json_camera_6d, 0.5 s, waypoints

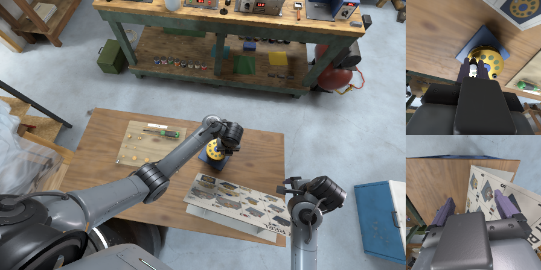R 330 233 675, 0 38 93, 5 93 -38, 94. L 105 77 839, 0 38 93, -100 0 -1, 19. Base. Camera 912, 0 -38 -93
{"right": {"position": [0.330, 0.233, 0.675], "rotation": [0.999, -0.043, 0.018, 0.046, 0.925, -0.377], "gripper": 0.094}, "left": {"position": [0.105, 0.077, 0.839], "rotation": [0.004, 0.926, -0.377, -1.000, 0.002, -0.006], "gripper": 0.019}, "base": [0.000, 0.000, 0.000]}

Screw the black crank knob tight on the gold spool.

{"right": {"position": [0.331, 0.233, 0.675], "rotation": [0.999, -0.043, 0.018, 0.046, 0.925, -0.377], "gripper": 0.094}, "left": {"position": [0.106, 0.078, 0.840], "rotation": [0.012, 0.926, -0.377, -1.000, 0.010, -0.009], "gripper": 0.034}, "base": [0.000, 0.000, 0.000]}
